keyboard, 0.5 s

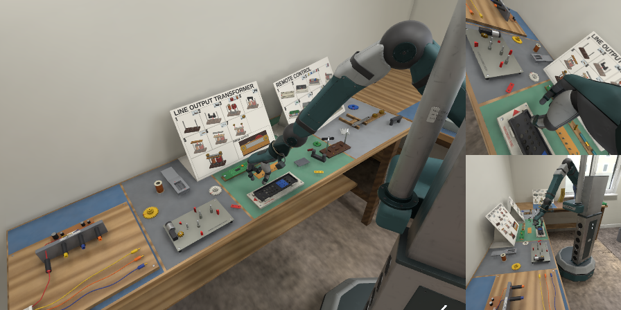R 46 697 753, -3 100 -6, -86 0 51, 17, tips 15 24 125, 15 69 126, 7 43 74. Base. Camera 785, -4 61 79, 100 6 0

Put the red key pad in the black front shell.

> x1 B 83 10 13.6
